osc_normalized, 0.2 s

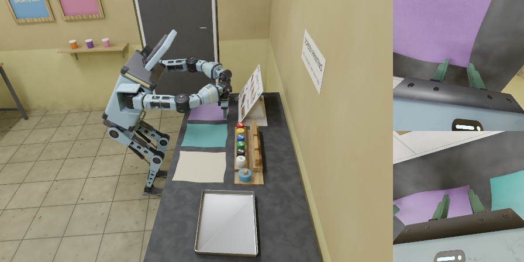R 670 -107 31, 0 0 -100, -1 -100 0, 44. L 672 86 31, 0 0 -100, 0 100 0, 44. Base. Camera 759 -1808 1112, -14 80 -58, 99 12 -9

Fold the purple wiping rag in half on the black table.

[0.001, 0.006, -0.027, 0.000, 0.000, 0.000, 0.21, -0.001, 0.003, -0.034, 0.000, 0.000, 0.000, 0.20, 0.000, 0.000, 0.000]
